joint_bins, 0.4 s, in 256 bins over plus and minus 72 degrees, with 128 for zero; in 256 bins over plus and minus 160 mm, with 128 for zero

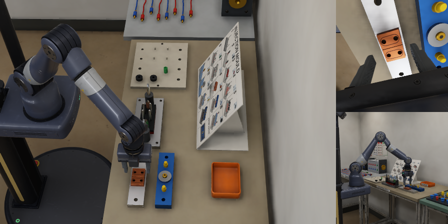R joints 35 44 81 0 55 54, 462 -279 74, 0 -1 -100, 100 2 0, 67. Torso joints 539. Base. Camera 698 -1220 1523, -8 64 -77, 100 8 -4

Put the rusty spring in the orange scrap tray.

121 111 129 128 143 135 78 128 128 128 128
